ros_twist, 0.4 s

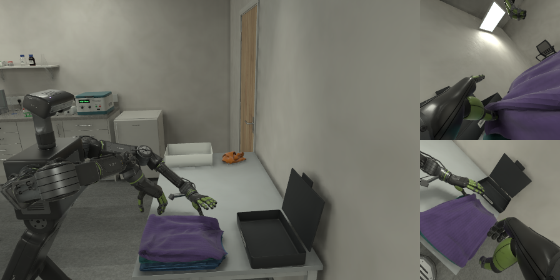R 430 -99 274, -14 -1 -99, 97 22 -14, 48, tips 15 15 125, 21 78 126, 4 78 125, -12 79 122, -27 81 109. L 631 110 98, 37 -65 -67, -33 58 -74, 96, tips 13 -25 127, 25 -135 106, 4 -142 112, -16 -136 106, -35 -119 90. Base. Camera 651 -1081 852, 1 95 -30, 100 -2 -2

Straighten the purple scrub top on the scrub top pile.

right_twist: {linear: {x: 0.000, y: -0.001, z: 0.000}, angular: {x: 0.00, y: 0.00, z: 0.00}}
right_gripper: {position: 0.048}
right_thumb: {thumb_x: 0.000, thumb_y: 0.000, thumb_z: 0.000}
right_index: {index_x: 0.000, index_y: 0.000, index_z: 0.000}
right_middle: {middle_x: 0.000, middle_y: 0.000, middle_z: 0.000}
right_ring: {ring_x: 0.000, ring_y: 0.000, ring_z: 0.000}
right_little: {little_x: 0.000, little_y: 0.000, little_z: 0.000}
left_twist: {linear: {x: 0.008, y: -0.024, z: 0.003}, angular: {x: 0.00, y: 0.00, z: 0.00}}
left_gripper: {position: 0.096}
left_thumb: {thumb_x: 0.000, thumb_y: 0.000, thumb_z: 0.000}
left_index: {index_x: 0.000, index_y: 0.000, index_z: 0.000}
left_middle: {middle_x: 0.000, middle_y: 0.000, middle_z: 0.000}
left_ring: {ring_x: 0.000, ring_y: 0.000, ring_z: 0.000}
left_little: {little_x: 0.000, little_y: 0.000, little_z: 0.000}
cmd_vel: {linear: {x: 0.000, y: 0.000}, angular: {z: 0.000}}
